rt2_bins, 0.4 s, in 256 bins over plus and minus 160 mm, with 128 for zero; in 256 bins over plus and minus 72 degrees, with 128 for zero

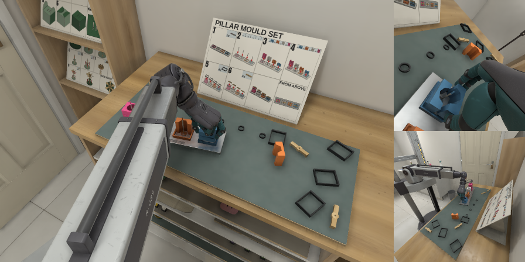R 578 281 77, -2 1 -100, 49 -87 -2, 51, tips 15 13 122, 24 79 123, 7 79 123, -8 28 65, -17 31 57. Base. Camera 158 -107 710, 46 49 -74, 70 -71 -3

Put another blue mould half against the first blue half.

0 130 129 121 128 128 128 157 128 128 128 128 128 128 128 128 128 128 128 128 128 128 128 128 128 128
